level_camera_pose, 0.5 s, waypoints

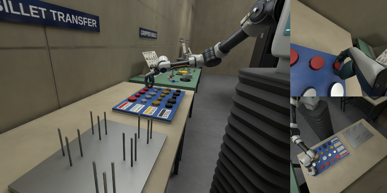R 43 313 1110, 0 100 0, -73 0 68, 20, tips 15 29 124, 24 64 125, 6 64 125, -10 43 55, -22 42 51. Base. Camera 339, 1 34 94, 100 -3 0
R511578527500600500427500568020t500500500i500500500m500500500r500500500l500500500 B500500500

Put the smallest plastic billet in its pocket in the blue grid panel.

R510571527500600500427500568054t500483500i500517500m500518500r500497505l500498504
